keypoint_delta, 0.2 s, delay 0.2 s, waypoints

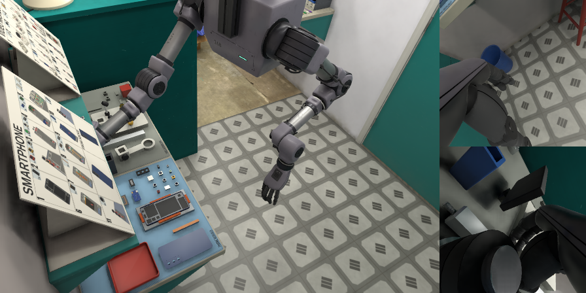R -457 968 893, 33 93 18, -48 0 88, 39, tips 15 20 124, 23 73 125, 5 74 125, -11 40 66, -27 38 60. L 277 1031 740, 31 94 16, 73 -34 59, 96, tips 15 12 123, 26 -105 124, 5 -106 125, -16 -106 122, -40 -102 103. Base. Camera 1857, 4 73 68, 100 -5 0

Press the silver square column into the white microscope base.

R503514501499502502498501501t500501500i500500500m500501501r500499500l500500500 L500500500 B500500500
